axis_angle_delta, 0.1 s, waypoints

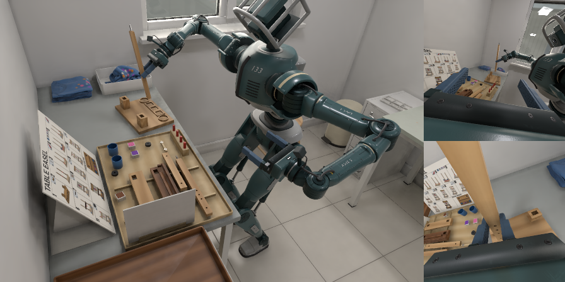R 482 -291 252, 79 13 -60, 6 -99 -14, 23. L 301 380 303, 34 -93 14, -94 -35 0, 110. Base. Camera 779 981 876, -37 -70 -61, -90 42 6

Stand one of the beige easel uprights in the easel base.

right position: 1.2 -4.2 0.3; rotation: -0.53 -0.63 0.57 7.0; gripper: 0.0
left position: 0.1 0.0 0.0; rotation: 0.03 0.03 -1.00 0.5
base: 0.0 0.0 0.0
